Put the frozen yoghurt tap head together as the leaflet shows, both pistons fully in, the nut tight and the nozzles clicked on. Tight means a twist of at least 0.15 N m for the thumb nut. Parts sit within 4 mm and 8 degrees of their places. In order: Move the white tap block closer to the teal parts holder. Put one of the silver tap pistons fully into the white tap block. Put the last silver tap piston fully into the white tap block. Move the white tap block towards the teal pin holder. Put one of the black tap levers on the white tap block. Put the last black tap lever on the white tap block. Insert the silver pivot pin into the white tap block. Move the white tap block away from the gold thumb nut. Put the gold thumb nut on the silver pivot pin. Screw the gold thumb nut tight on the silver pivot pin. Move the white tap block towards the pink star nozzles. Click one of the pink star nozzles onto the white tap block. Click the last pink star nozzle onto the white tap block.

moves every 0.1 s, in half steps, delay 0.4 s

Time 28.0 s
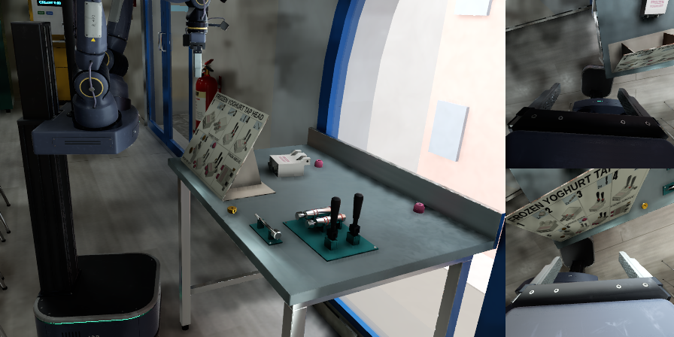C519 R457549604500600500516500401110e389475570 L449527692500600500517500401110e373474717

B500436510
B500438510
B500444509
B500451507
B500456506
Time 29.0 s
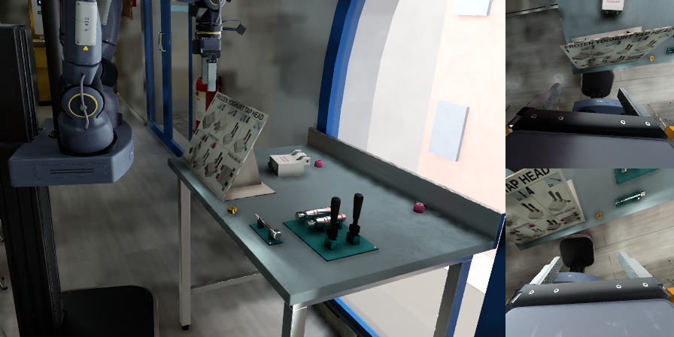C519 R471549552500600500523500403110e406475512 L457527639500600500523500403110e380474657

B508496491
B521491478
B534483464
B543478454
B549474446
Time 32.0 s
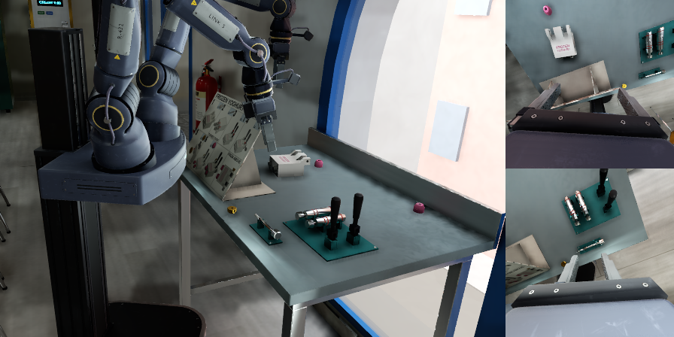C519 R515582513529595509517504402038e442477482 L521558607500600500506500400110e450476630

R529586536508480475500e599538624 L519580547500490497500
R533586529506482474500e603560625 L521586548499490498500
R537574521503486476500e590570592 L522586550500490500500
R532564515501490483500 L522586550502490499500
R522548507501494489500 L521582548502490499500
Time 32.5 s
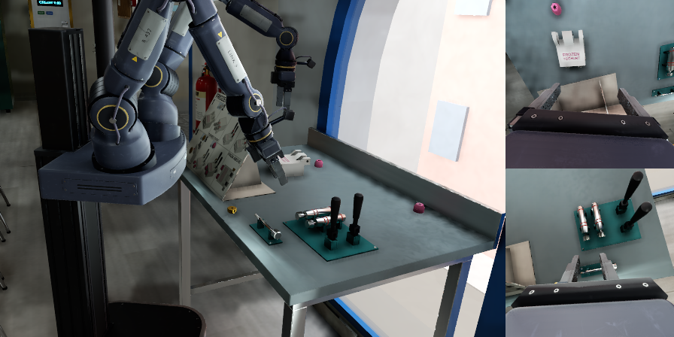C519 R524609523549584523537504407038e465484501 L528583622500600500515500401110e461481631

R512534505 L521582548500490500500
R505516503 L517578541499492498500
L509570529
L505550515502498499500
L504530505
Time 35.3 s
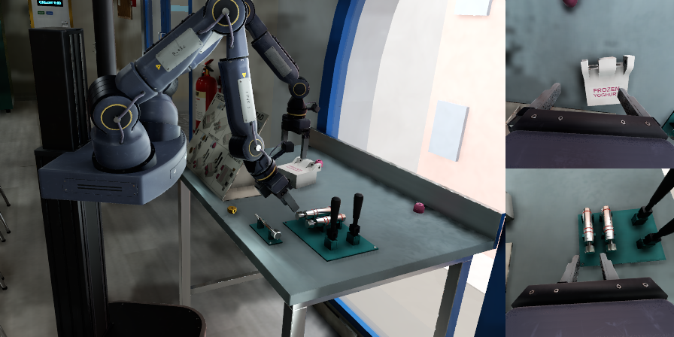C519 R531623526556578527543500410038e483500516 L541616622500600500555500416110e488500622

hold
hold
hold
L499516498
L499530498
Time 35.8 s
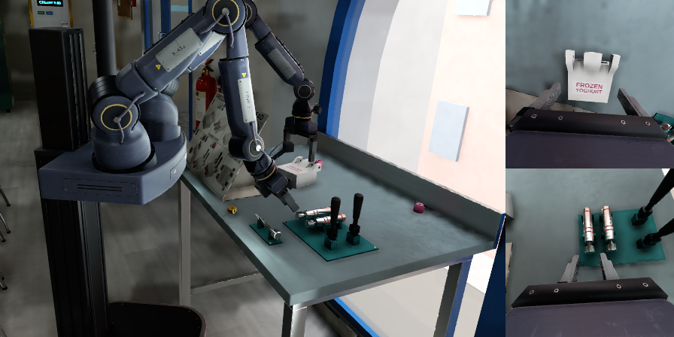C519 R531623526556578527543500410038e483500516 L543616615500600500565500424110e489501618

L499534498
L499528498
L497524500
L498522501
L498522501
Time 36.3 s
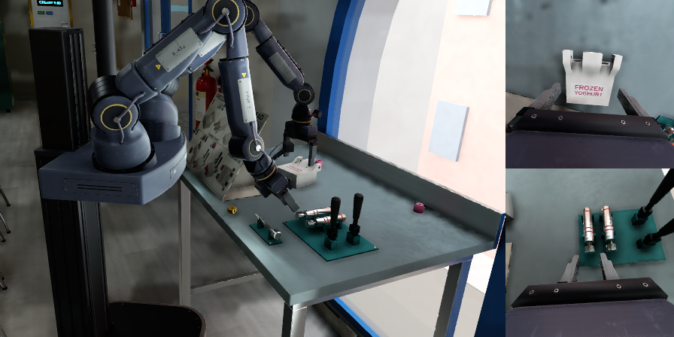C519 R531623526556578527543500410038e483500516 L543622615500600500565500424110e491504618

L498524501
L499524498
L499526498
L499524498
L498524501
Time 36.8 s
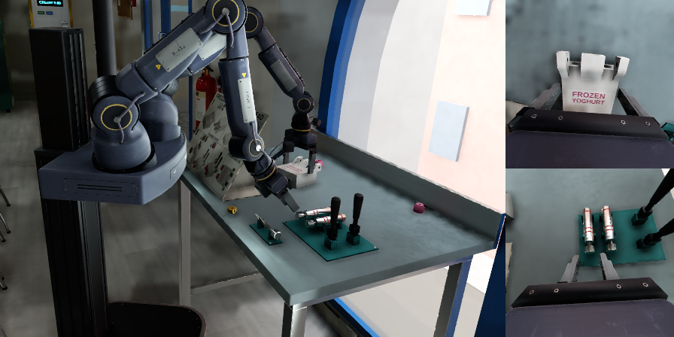C519 R531623526556578527543500410038e483500516 L543628615500600500565500424110e494508618

L500522500
L497522500500502500460
L497512497500502500460
L499502498500500500460
L499498498
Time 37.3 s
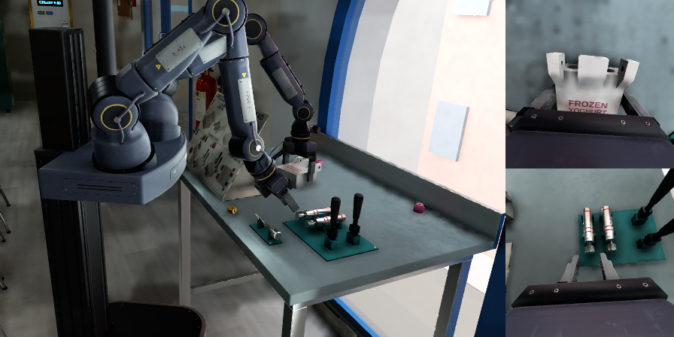C519 R531623526556578527543500410038e483500516 L543636615500600500565500424110e497513617

L497498500
L499498498499500498490
L497494500502500499490
L499478498502502499490
L499460498499508498500
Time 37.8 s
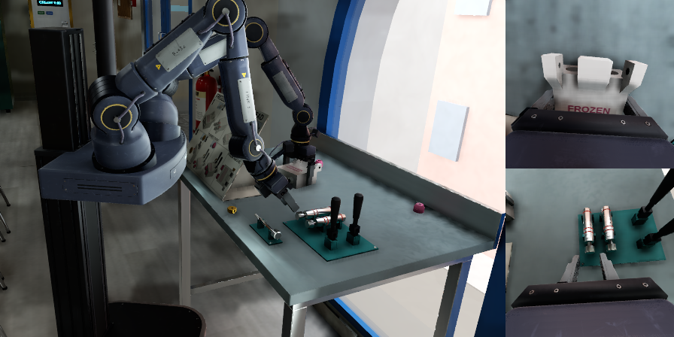C519 R531623526556578527543500410038e483500516 L543637615500600500564500423104e498514617

L502454493499524498500
L502460487500542500500
L503476479500552500500
L503488479500556500500
L504496478500560500500
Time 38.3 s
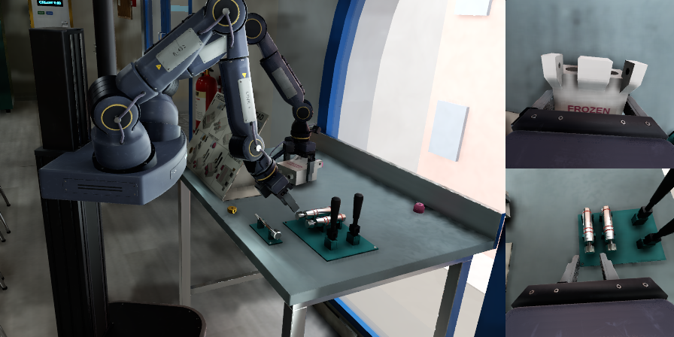C519 R531623526556578527543500410038e483500516 L543632615501600500558500418104e496510618

L506496479500558500500
L504496480500558500500
L503496482500558500500
L503494482500558500500
L504492480500558500500
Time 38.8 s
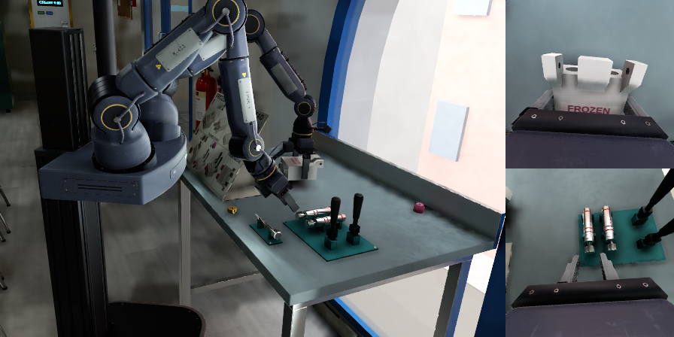C519 R531623526556578527543500410038e483500516 L545629609500600500508500400104e495510620

L504492480500558500500
L503494479500560500500
L504494478500558500500
L505494475500558500500
L506496476499558498500
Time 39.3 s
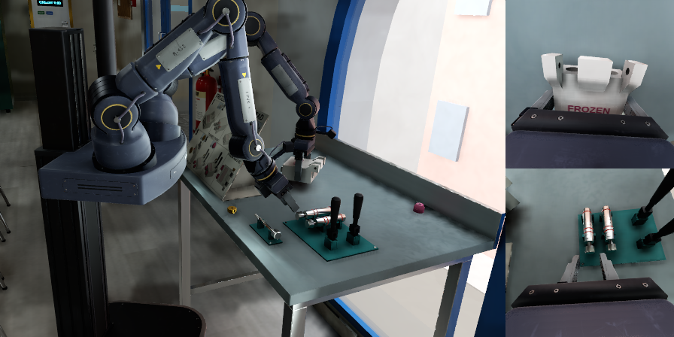C519 R531623526556578527543500410038e483500516 L546629605500600500454500411104e496512622

L504496478499560498500
L504496480502560499500
L503494479502558499500
L503494479500558500500
L501494480500558500500
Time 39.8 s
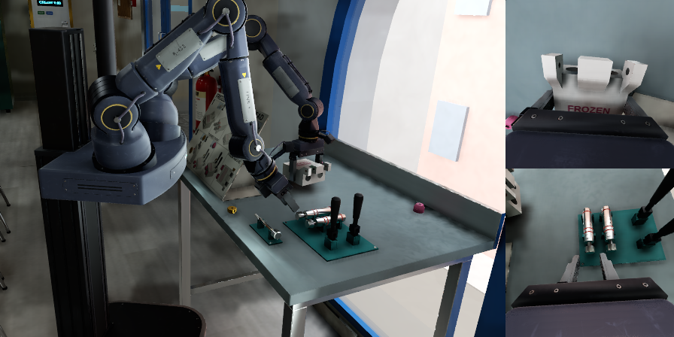C519 R531623526556578527543500410038e483500516 L548629598500600500411500454104e498515624

L503496479500558500500
L504494478500560500500
L504494480500560500500
L503494482500558500500
L503498482500554500500
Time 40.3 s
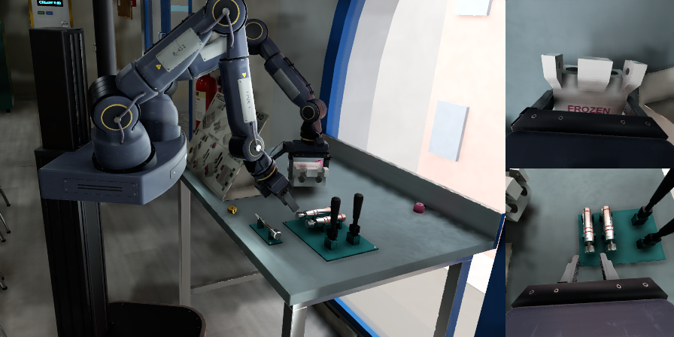C519 R531623526556578527543500410038e483500516 L549629593500600500400500502104e499519625

L506502482500550497500e508522503
L502520487500534497500
L500534494500514500500
L499532498
L498520501
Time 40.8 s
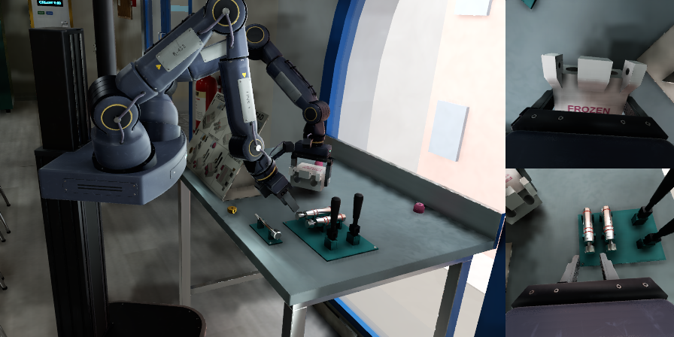C519 R531623526556578527543500410038e482500516 L551631588500600500417500556104e501523625

hold
L497498500
hold
hold
hold
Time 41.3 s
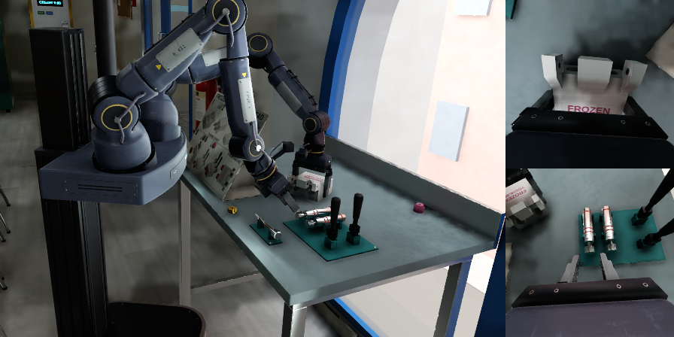C519 R531623526556578527543500410038e482500516 L552637588500600500419500558104e503529625

L497494500
hold
hold
hold
L500498500500500500514
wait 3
R503504500 L496500498497500503500
R514518504 L493500495485502510500
R521528509498500501500 L493500492473502518500
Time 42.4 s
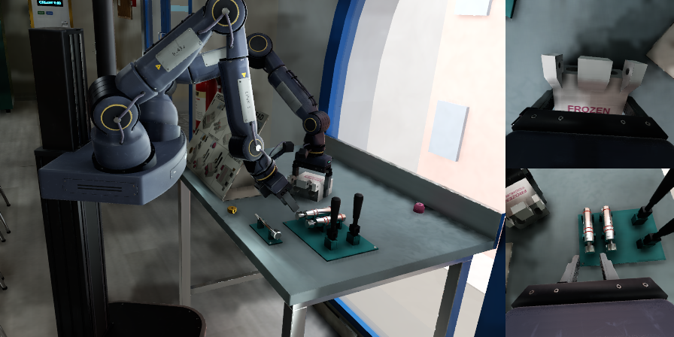C519 R531623526556578527543500410038e482500516 L552637588500600500419500558110e503529625

R521526509 L493498492466500524500
R517522507 L491496489463500527500
R514522507 L489494491461500528500
R512522508 L491494492464500526500
R511520506 L493494492470500520500
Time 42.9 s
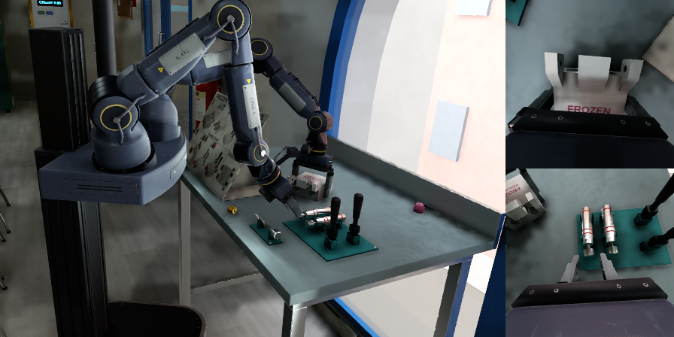C519 R535628527555579526543500410038e486505517 L551637586485597480419500559110e503536632

R508514503500500500462 L495496494479500513460
R504506502 L496498495490500506460
L496498498498500501460
L496498498
L499498498500500500460
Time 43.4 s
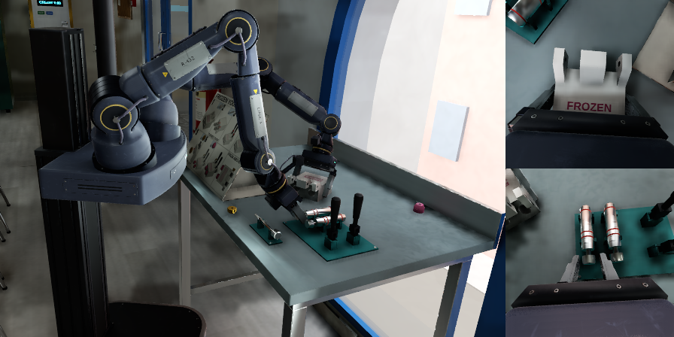C519 R539634529555579526543500410038e490511519 L549636585468584456419501559110e503550638

L499498498500500500490
R497492500 L499498498500500500490
R500476500 L499498498500500500490
R495460507502494499500
R483456520502480499500
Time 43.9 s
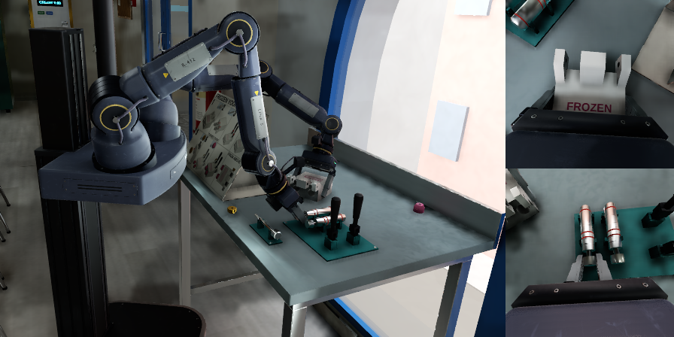C519 R539634529555579526543500410023e490511519 L549636584468584456419501559104e503551638

R472468532502466499500e487476466 L497498500
R463494545500452500500
R459516551500448500500
R469528550502454499500
R485530544502466499500
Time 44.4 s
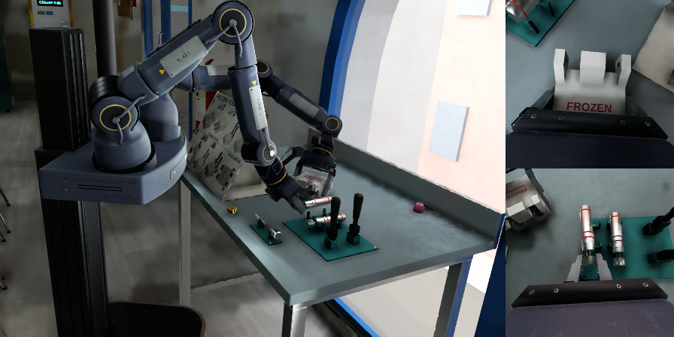C519 R535626534550579536559500419023e486504514 L549636584468584455419500559104e503551638

R503526537
R515520532
R515510527
R511502519
R505498512502498499500
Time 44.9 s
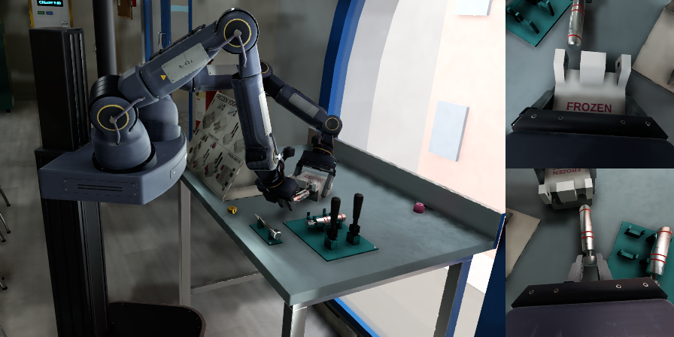C519 R531633546536579549580500441023e490510511 L549636584468584455419500559104e503551638

hold
hold
R499498498
hold
hold
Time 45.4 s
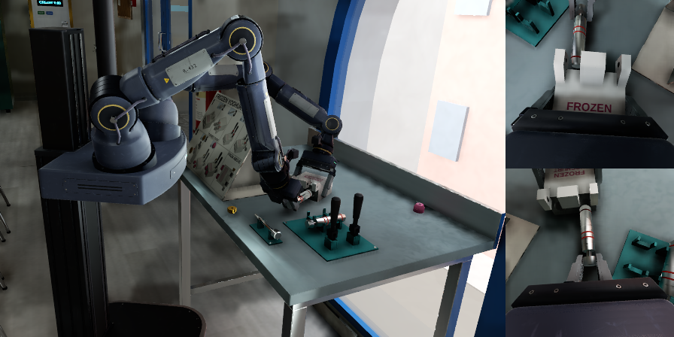C519 R533634550536579550581500441023e491513513 L549636584468584455419500559104e503551638

R503502503
R508504509
R509502511
R508498512
R509494513
R509496516
R511498519
R515498521e503508516
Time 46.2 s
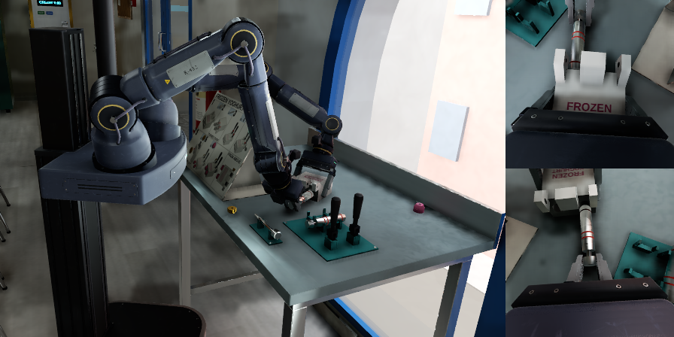C519 R536635553536579550581500441023e492514514 L549636584468584455419500559104e503551638

R517496523e503510516
R515498524502502499500e504510510
R517498523
R517498523
R517500523
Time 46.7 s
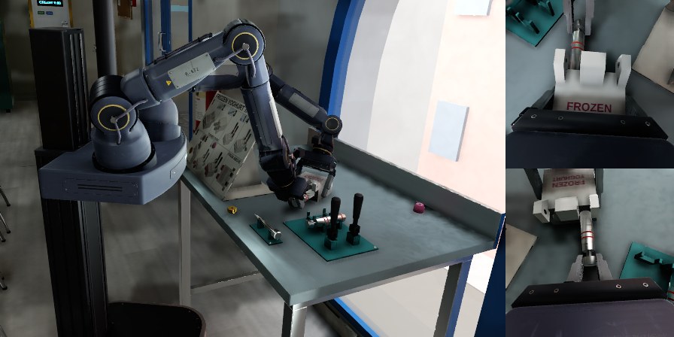C519 R539635557536579550581500442023e493515517 L549636584468584455419500559104e503551638

R515500524
R515500524
R514498522
R515498521
R514498519
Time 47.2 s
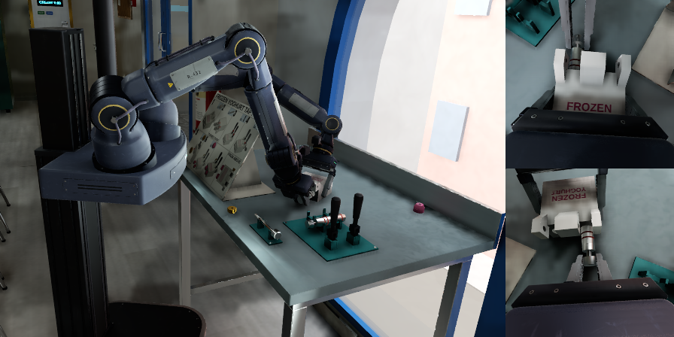C519 R544635564536578551581500441023e494518518 L549636584468584455419500559104e503551638

R512500516
R509500513
R505500509
hold
hold
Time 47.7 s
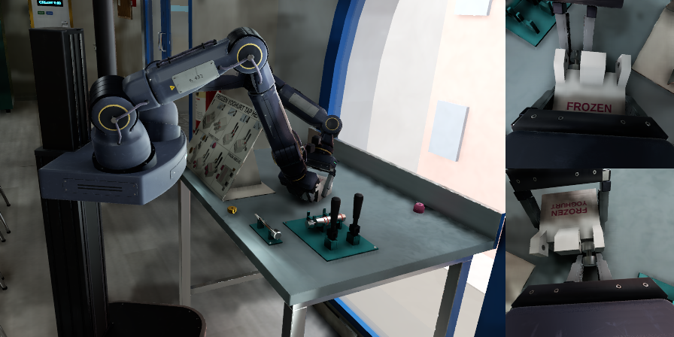C519 R548635571536578550581500441023e495521520 L549636584468584455419500559104e503551638

R497498500
hold
hold
hold
R496498498
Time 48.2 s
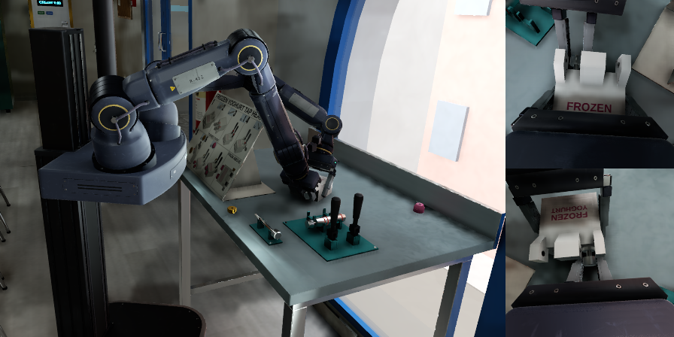C519 R549635572536578550581500441023e495521520 L549636585468584455419501559104e503551638

hold
hold
hold
R497498500502500499515
R497498500500500500511
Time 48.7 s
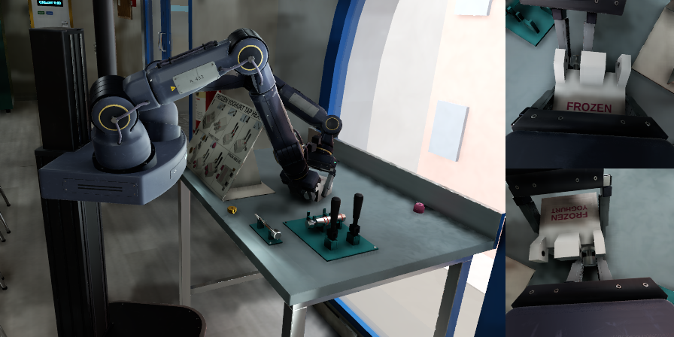C519 R549635572537578550581500441023e495521520 L549636585468584455419500559104e503551638

hold
hold
hold
R495490494
R491476487500500500504
R486462472
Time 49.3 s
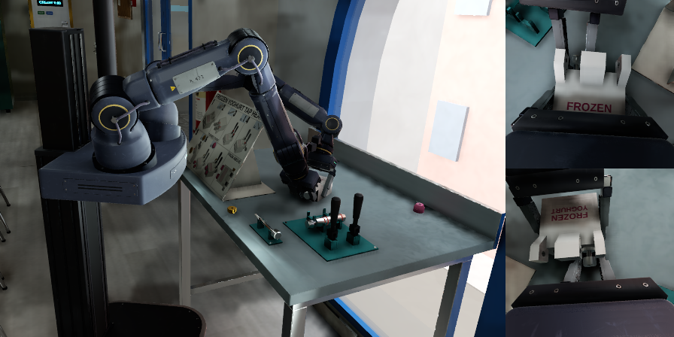C519 R549635572536579550581500441038e495521520 L549636585468584455419500559104e503551638

R480454459500504500500
R479458439500510500500
R479472420500518500500e478460474
R480480406500524500500 L499498498
R480484406500526500500
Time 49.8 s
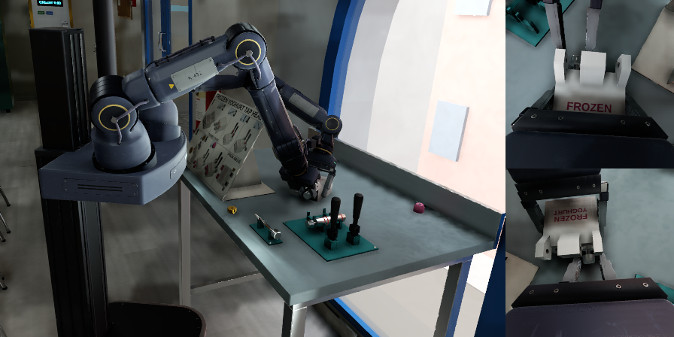C519 R547628566537579549580500440035e492513516 L549636585468584455419500559104e503551638

R479484402500526500500
R479480399500526500500
R480480401500526500500e480474477
R482482402500526500500
R483490409500524500500
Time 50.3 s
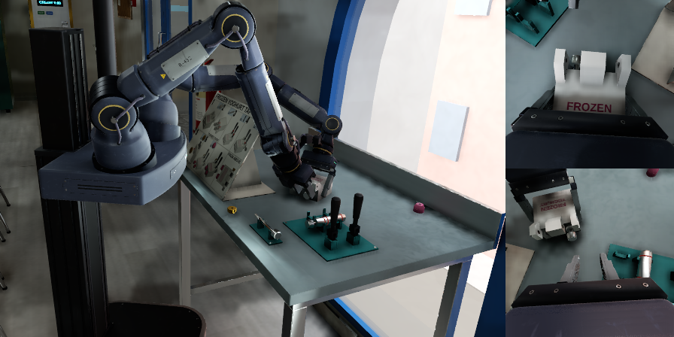C519 R542622543547578541566500425038e485503510 L549636584468583455419500559104e503551638

R487502421500522500500
R494514444500516500500
R502522477
R505522493
R502512499
